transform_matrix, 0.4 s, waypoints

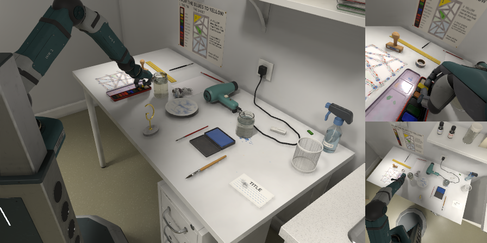R 613 -338 14, 27 17 -95, 54 -84 0, 1, tips 19 34 107, 19 56 108, 7 44 67. Base. Camera -684 -463 717, 81 -5 -58, -6 -100 1
matrix: 0.795 0.544 0.268 0.613 0.515 -0.839 0.175 -0.338 0.320 -0.001 -0.947 0.014; gripper: 0.001; thumb: 0.019 0.034 0.107; index: 0.019 0.056 0.108; middle: 0.007 0.044 0.067
base: 0.000 0.000 0.000

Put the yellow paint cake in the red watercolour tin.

matrix: 0.804 0.510 0.305 0.611 0.477 -0.860 0.180 -0.338 0.354 0.001 -0.935 0.008; gripper: 0.000; thumb: 0.018 0.036 0.105; index: 0.019 0.053 0.107
